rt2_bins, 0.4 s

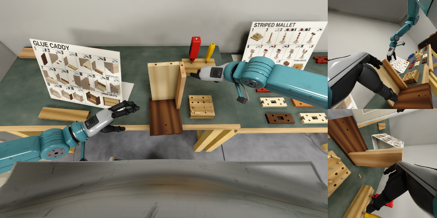R 501 -176 1012, 63 -11 -77, 16 99 0, 71, tips 15 -12 123, 15 105 124, 6 43 74. L 304 126 1011, 36 -64 -68, -44 53 -73, 93, tips 15 8 124, 21 -103 125, 4 -98 126. Base. Head 0 62. Camera 96 0 1475, 47 0 -88, 0 -100 0

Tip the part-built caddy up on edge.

0 129 127 125 128 128 128 66 128 128 128 128 128 128 128 128 128 127 129 125 128 128 128 0 128 129 128 128 128 128 128 124 127 128 128 128 128 128
